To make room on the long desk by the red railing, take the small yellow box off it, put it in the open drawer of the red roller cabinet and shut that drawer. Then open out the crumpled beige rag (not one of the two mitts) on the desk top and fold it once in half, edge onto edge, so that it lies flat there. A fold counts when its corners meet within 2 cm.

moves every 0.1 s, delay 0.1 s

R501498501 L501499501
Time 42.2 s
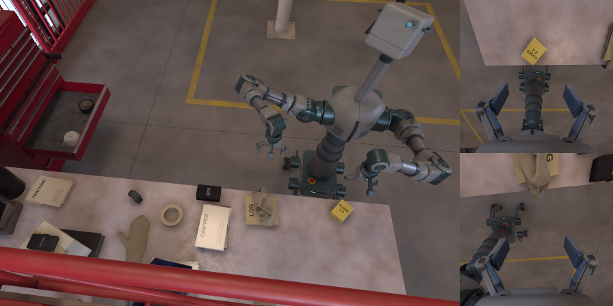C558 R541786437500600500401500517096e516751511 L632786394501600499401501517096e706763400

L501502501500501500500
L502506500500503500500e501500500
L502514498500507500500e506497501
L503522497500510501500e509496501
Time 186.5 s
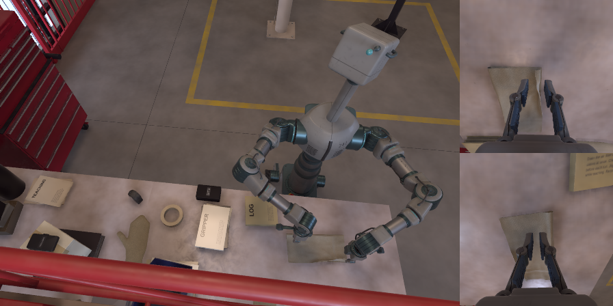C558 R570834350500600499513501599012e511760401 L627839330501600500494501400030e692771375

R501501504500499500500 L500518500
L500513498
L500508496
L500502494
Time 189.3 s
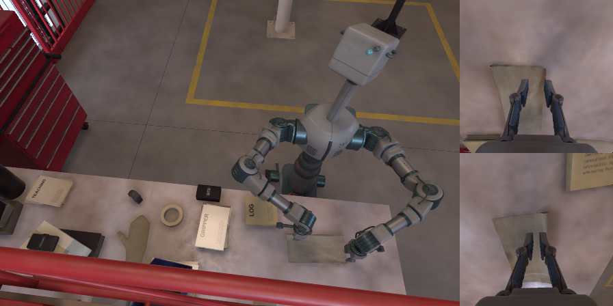C558 R570836352500600499512501599012e510761402 L627835331501600500495500400030e693769375

R497508498
R495515496500501500500
R494518496
R496519497
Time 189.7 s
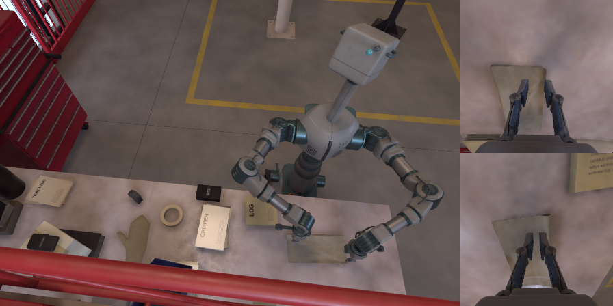C558 R569840351500600500512500599012e510763401 L627835331501600500495500400030e692769375

R498515498500500500500
R499511500
R499506501
hold
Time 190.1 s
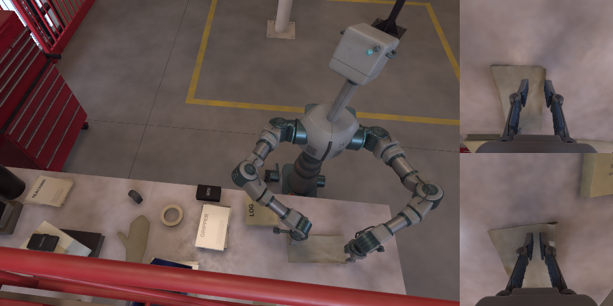C558 R568847349500600500513500599012e510767399 L627835331501600500495500400030e692769375

hold
hold
R501499501
R501500501
R500501501
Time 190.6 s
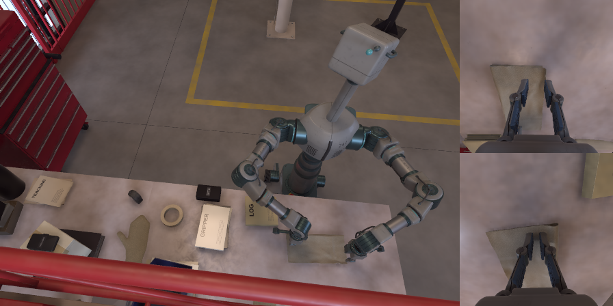C558 R568848350500600500513500599012e510767399 L627835331501600500495500400030e692769375

hold
R500500501
R500500501
R500500502
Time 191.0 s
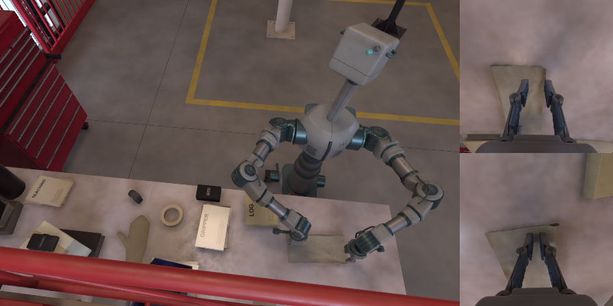C558 R568849350500600500513500599012e510768399 L627835331501600500495500400030e692769375

R500500505
R501501507
R501501509
R500501510
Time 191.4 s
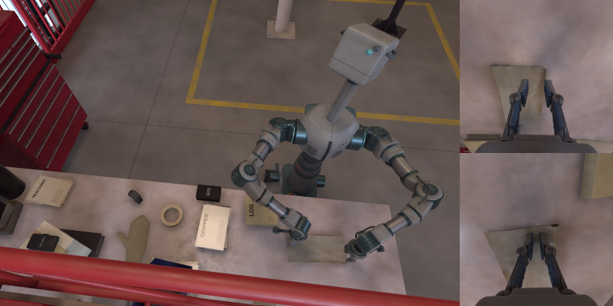C558 R568849351500600499513501599012e510768400 L627835331501600500495500400030e692769375

R500501509
R500500507
R500500505
R500500504
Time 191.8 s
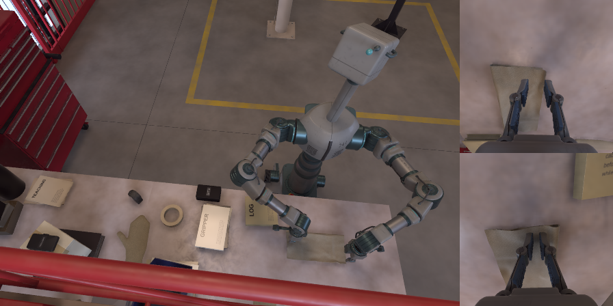C558 R568849354500600499513501599012e509767400 L627835331501600500495500400030e692769375

hold
hold
hold
R500498501 L500496501
R500494502501500500504 L500493501
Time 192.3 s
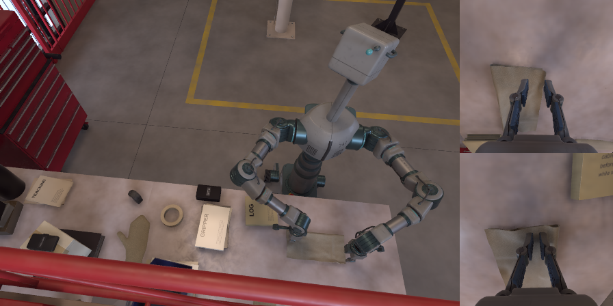C558 R568849354500600499513501599012e508767401 L627835331501600500495500400030e692769375

R498485502 L503488503e501493502
R495475502500500500516 L508483506500501501510
R491464503 L513476511
R487457505500500500520 L518471515500502500519
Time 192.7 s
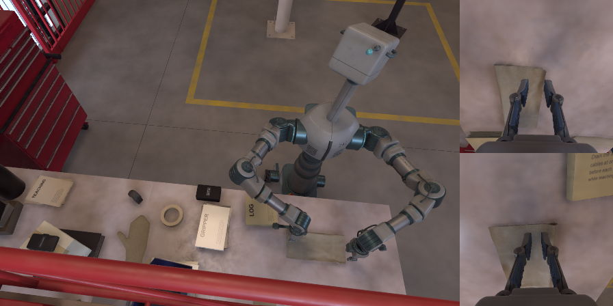C558 R567844354500600500513500599024e507764402 L628831332500600500494500400031e694766376

R483451504 L523467518500503500500
R482449505501500501523e490479517 L525466520501503500512
R483452505 L524469519501502500500
R486459505 L522473516501502500500
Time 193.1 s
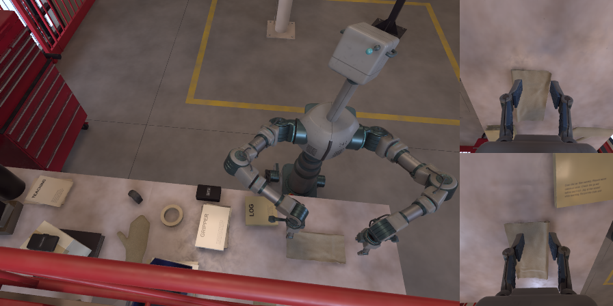C558 R560824356500600500513500599052e502756410 L637818339499600499490499400058e705760382

R489470503 L516480511501502499500
R493480502 L510487508
R496490501 L504493504
L501497502
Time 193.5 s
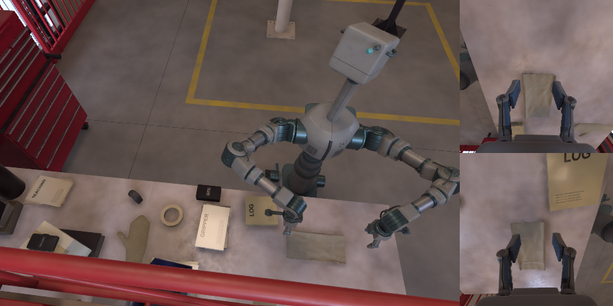C558 R556811358500600501512499599060e499752414 L644810344500600500488500401060e712757387

hold
hold
hold
hold
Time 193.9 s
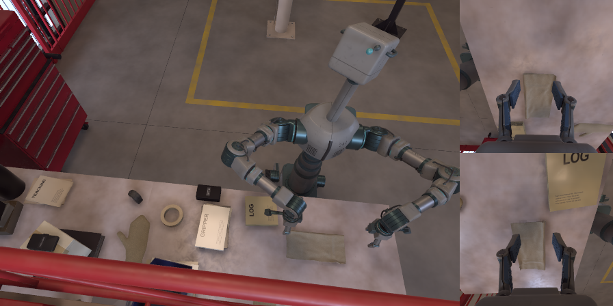C558 R555810358500600501512499599060e499752415 L644810344500600500488500401060e712757387

hold
hold
hold
hold
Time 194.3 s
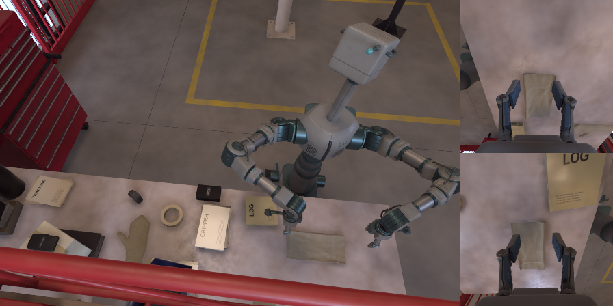C558 R555810358500600501513499599060e499752414 L644810344500600500488500401060e712757387

done
